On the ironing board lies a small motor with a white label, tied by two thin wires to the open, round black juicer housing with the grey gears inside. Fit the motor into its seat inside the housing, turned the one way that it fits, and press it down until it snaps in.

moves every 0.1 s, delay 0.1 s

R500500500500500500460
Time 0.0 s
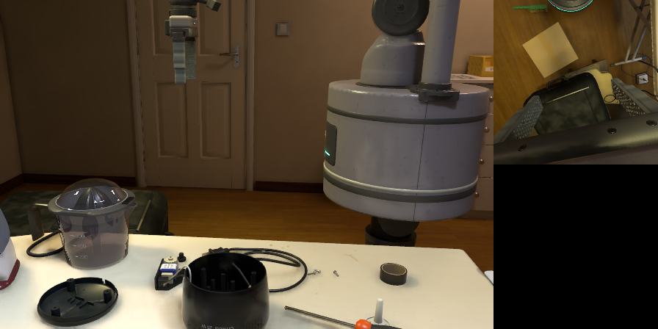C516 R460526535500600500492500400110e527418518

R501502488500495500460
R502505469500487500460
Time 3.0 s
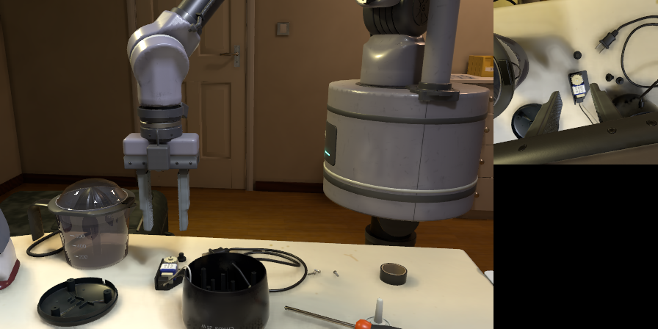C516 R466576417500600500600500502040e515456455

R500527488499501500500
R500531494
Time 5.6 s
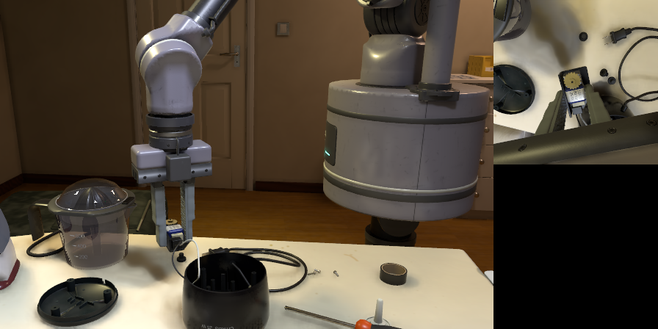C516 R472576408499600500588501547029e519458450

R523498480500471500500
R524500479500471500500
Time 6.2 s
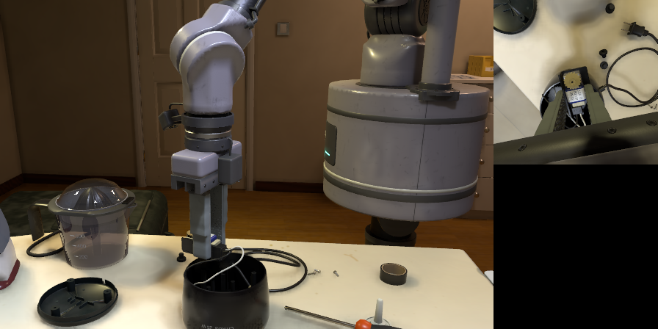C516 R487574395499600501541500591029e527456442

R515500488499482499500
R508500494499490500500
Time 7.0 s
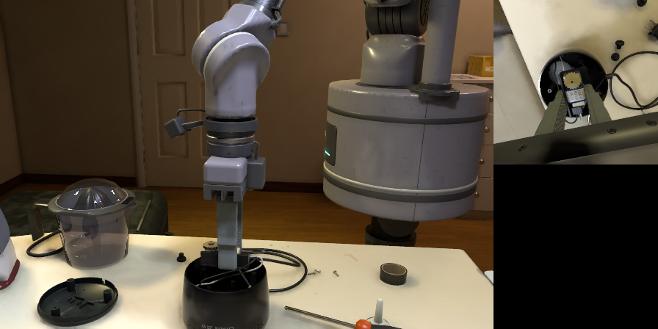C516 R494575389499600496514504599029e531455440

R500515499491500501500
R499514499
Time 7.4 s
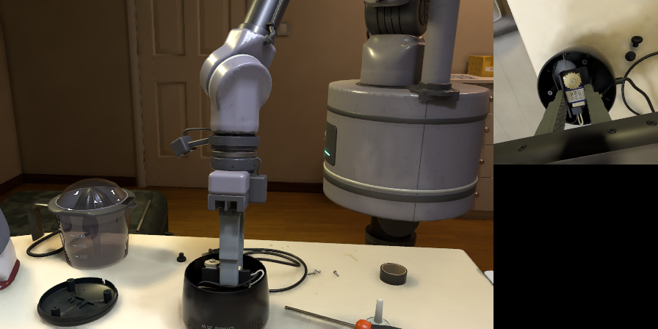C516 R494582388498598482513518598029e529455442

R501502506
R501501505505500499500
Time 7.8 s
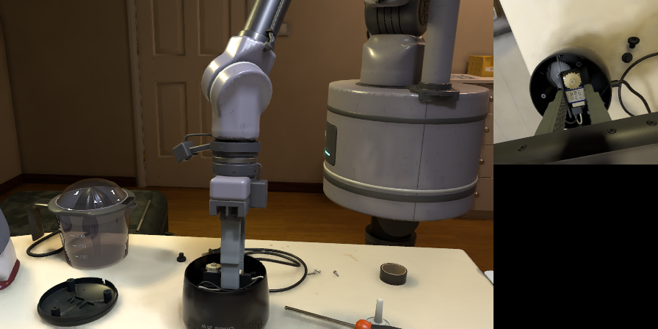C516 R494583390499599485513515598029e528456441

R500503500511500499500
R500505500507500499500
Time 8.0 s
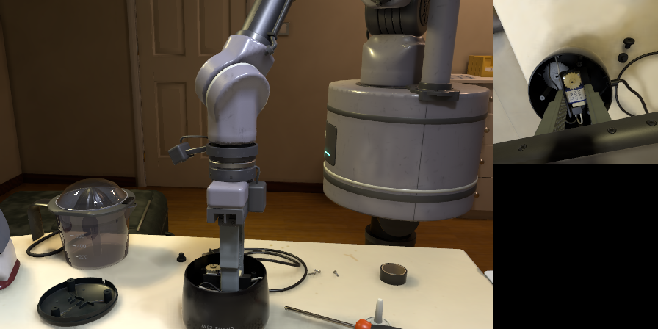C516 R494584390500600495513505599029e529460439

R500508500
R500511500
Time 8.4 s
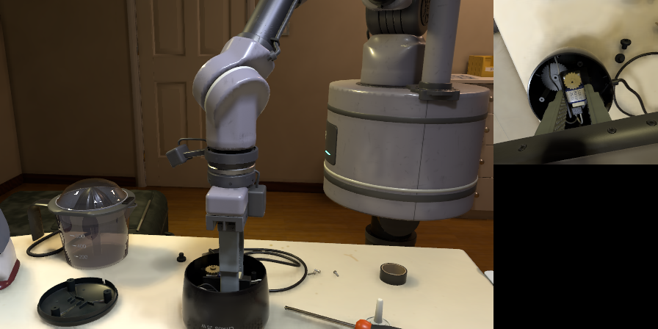C516 R494584390500600500513500599029e530464437

hold
R500509500
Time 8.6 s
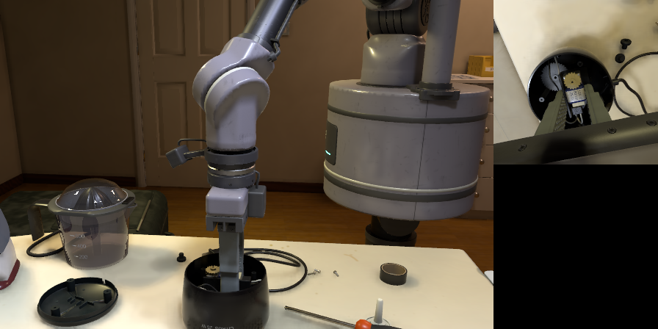C516 R494585390500600500513500599029e530464437

R500503500
R500498500
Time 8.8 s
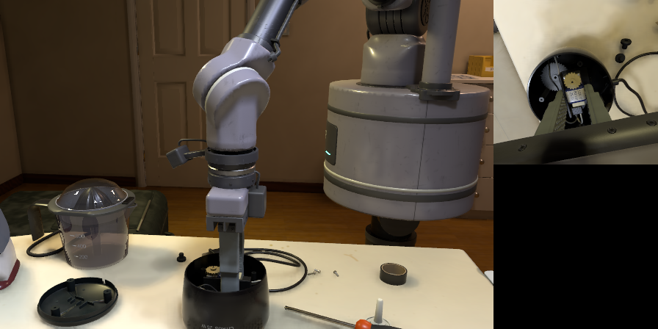C516 R494585390500600500513500599029e530464437

R500494500
R500496500500500500500
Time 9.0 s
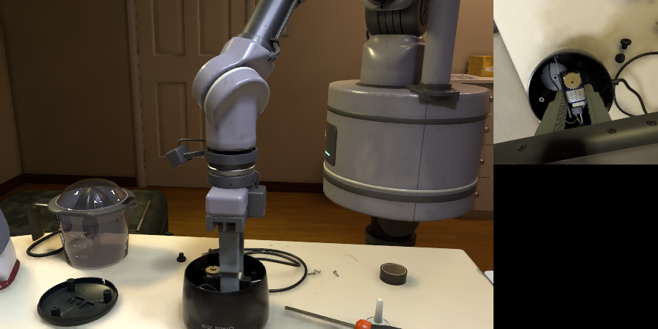C516 R494584390501600501513499599029e530463438

hold
hold
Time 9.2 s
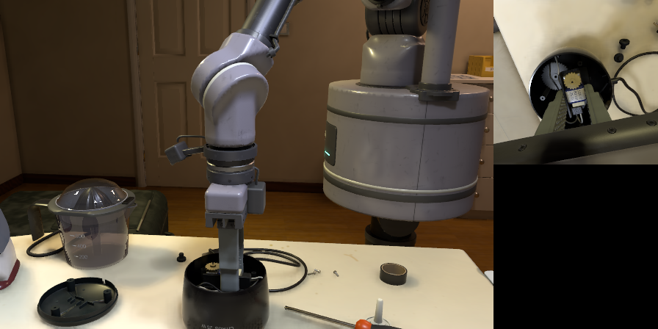C516 R494583390501600501513499599029e530463438

R500496500
R500493500500500501500
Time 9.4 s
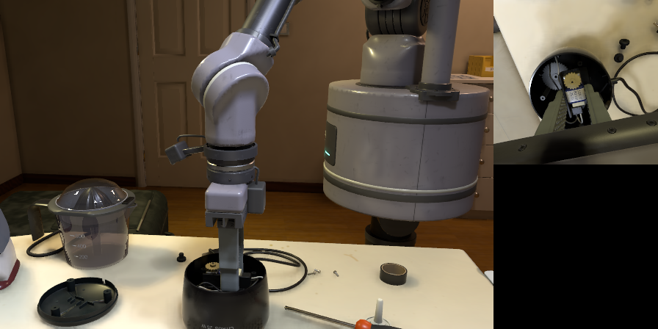C516 R494583390501600501513499599029e530463438

R500491500500502501500
R500491499500506500500
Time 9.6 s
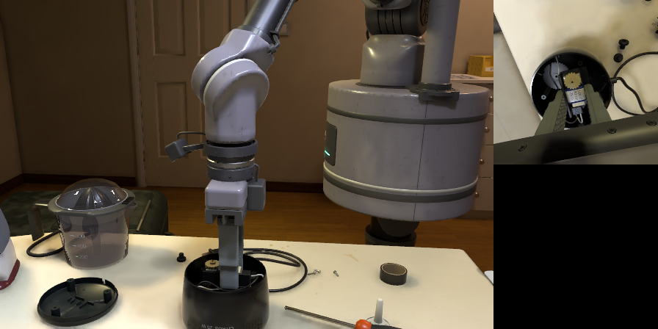C516 R494582390500600501513499599029e530461438

R499494498500512500500
R498498497500516500500
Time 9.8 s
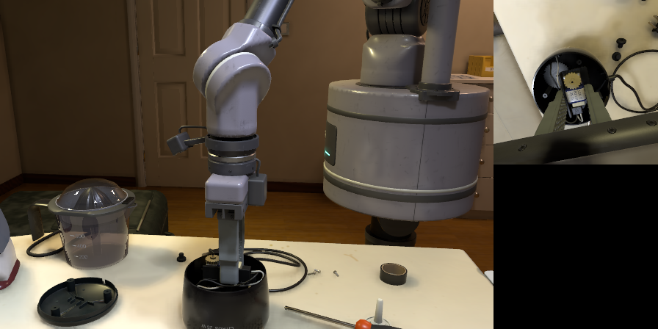C516 R494580390500600500517500598029e530460438

R499502497500514500500
R499505498500510500500
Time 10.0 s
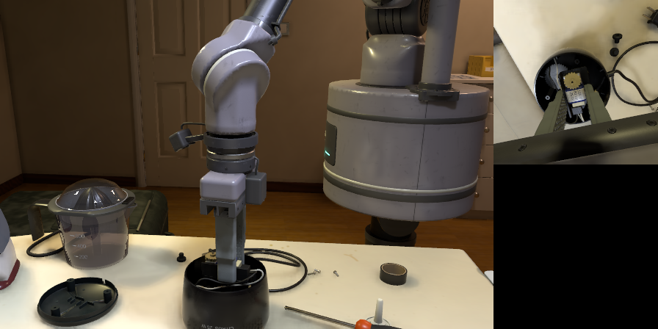C516 R494579389500600501529500596029e530460438

R500506499
R500506500
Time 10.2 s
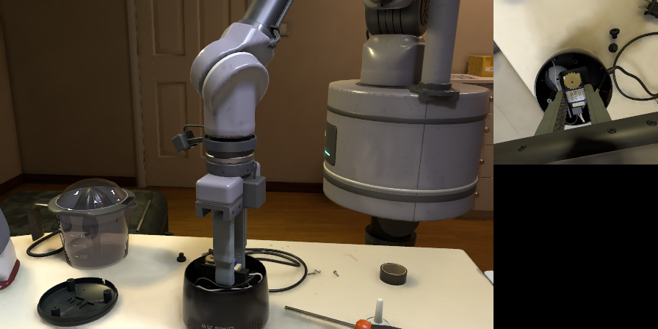C516 R493581389500600501537499593029e530462438

R501504501500494500500
R501502503500487500500
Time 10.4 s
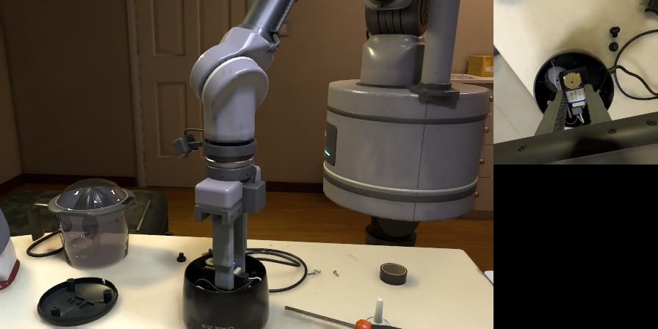C516 R493582389500600501538499593029e530463437

R501500504500483500500
R501499503500483500500
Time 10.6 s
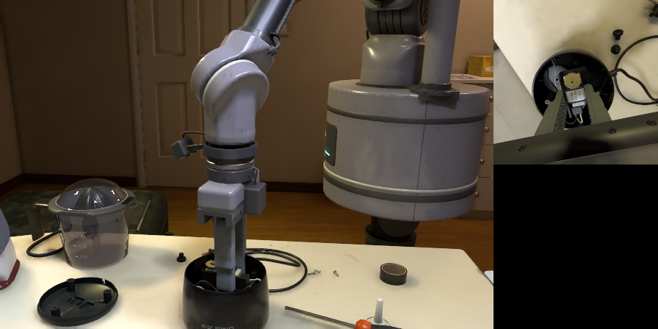C516 R494583389500600501529499596029e530463438

R501500502500490500500
hold
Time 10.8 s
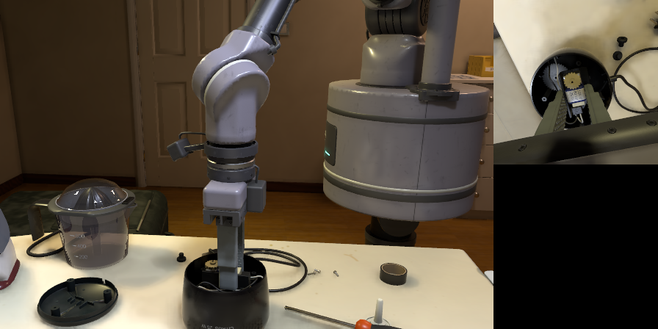C516 R494582390500600501516499599029e530462438

hold
hold
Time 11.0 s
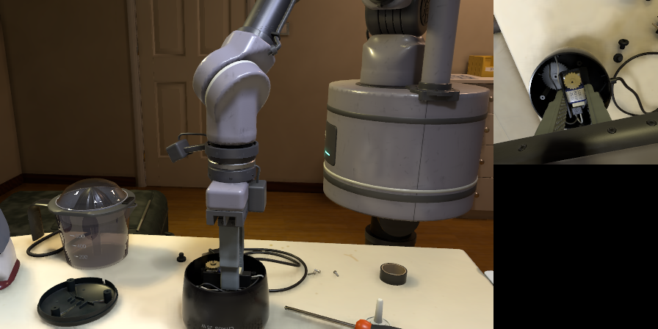C516 R494583390500600501513499599029e530462438

R499499501506504499500
R498498502511509498500
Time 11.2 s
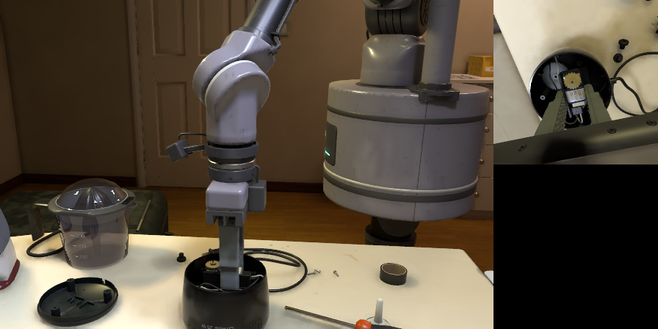C516 R494583390500600502514498599029e530462438

R499500502513512497500
R500501502512513497500
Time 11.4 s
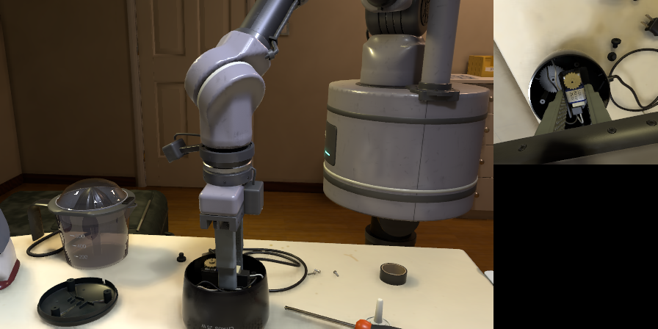C516 R494582391503599511522489597029e530467436

R500503501508509498500
R500504500
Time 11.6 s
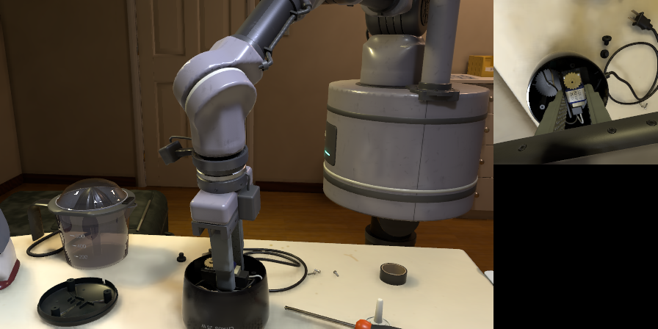C516 R494583391507598519530480593029e530475435

R500502499500496500500
R501501498499489500500
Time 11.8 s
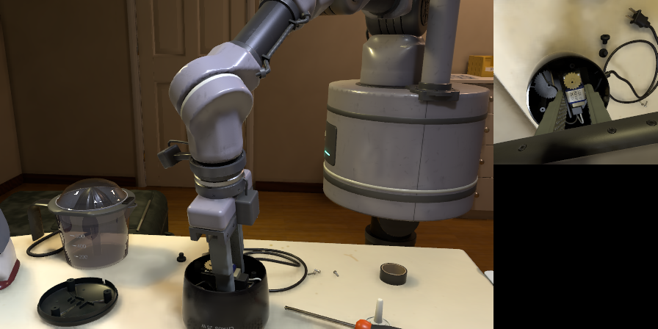C516 R494584391507598520531479593029e530479435

R501500497498487501500
R501500497496487501500
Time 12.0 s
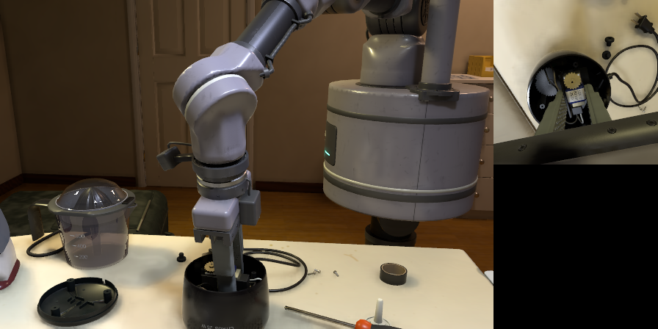C516 R494584391505598520522480595029e530478434

R501501498492492501500
R500503500489497501500
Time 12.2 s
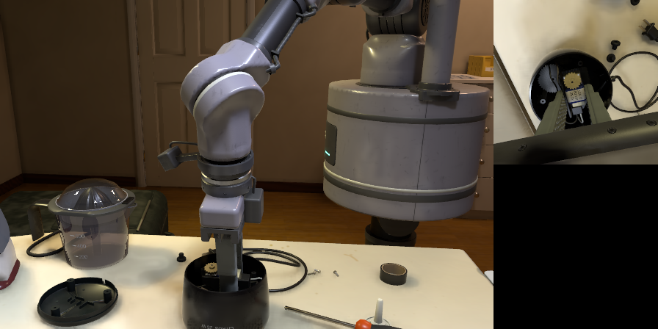C516 R494584390502599516513484598029e531475434

R500503501489500501500
R500503501491500501500
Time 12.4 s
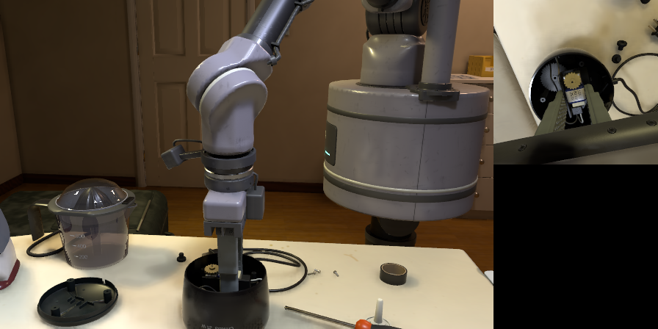C516 R494584390501600507512493599029e530468436

R500505501495500501500
R500508501
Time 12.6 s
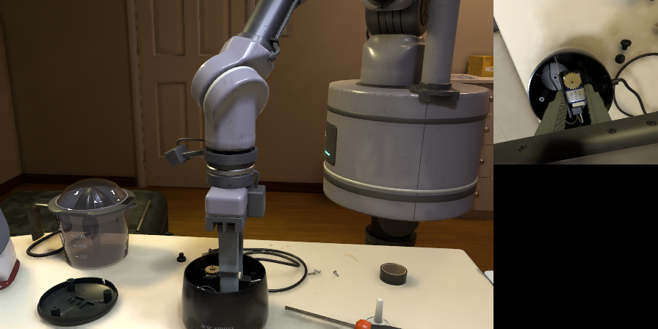C516 R494584390500600500512500599029e530464437

R500512501
R500515501
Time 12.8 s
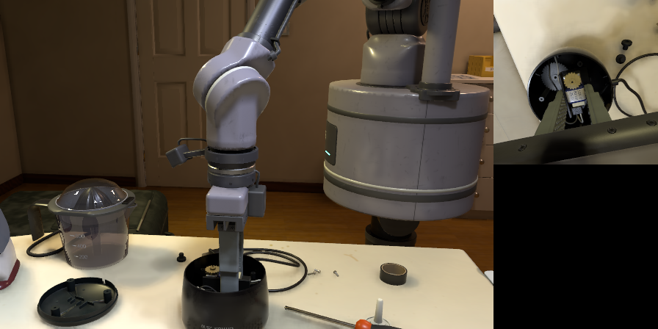C516 R494584390500600500512500599029e530463438

R500516501
R500514501
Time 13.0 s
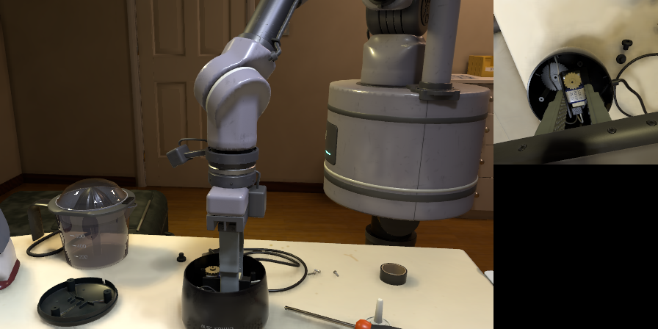C516 R494585390500600499512501599029e530464437

R500509501
R500502501
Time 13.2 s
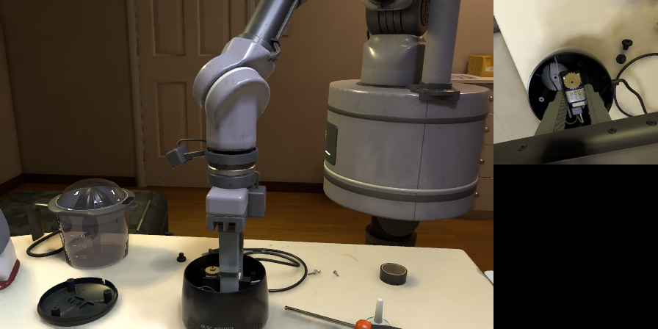C516 R494585390500600500513500599029e530464437

R500497501
R500493501
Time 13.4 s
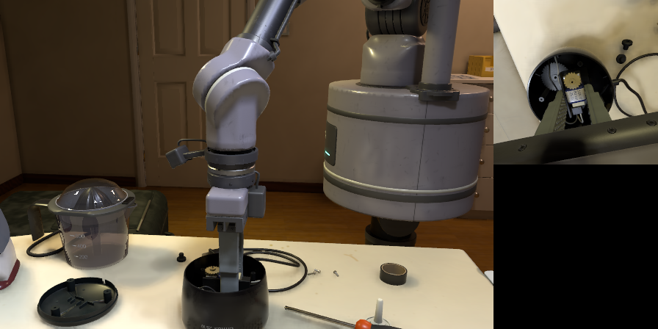C516 R494585390500600500513500599029e530463438

hold
R500498499
